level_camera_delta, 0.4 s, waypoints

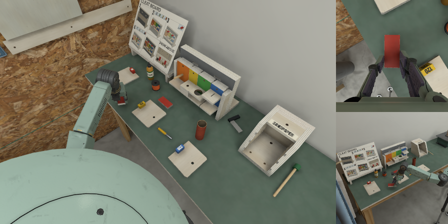R -274 723 657, -7 93 37, 98 0 17, 39. Base. Camera 784, -2 79 62, 100 3 0

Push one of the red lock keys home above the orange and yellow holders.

R615403509500541500488 B500500500
